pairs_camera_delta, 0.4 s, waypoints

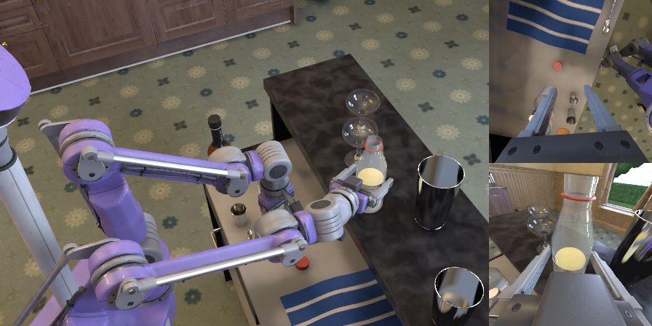R 294 30 1314, 56 -36 75, 82 36 -44, 80. L 87 158 1424, 10 68 73, -77 51 -37, 54. Camera 1357, -10 -68 -73

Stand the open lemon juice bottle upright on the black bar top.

R: position x=-39 y=+32 z=-47 | L: position x=+0 y=+0 z=+0
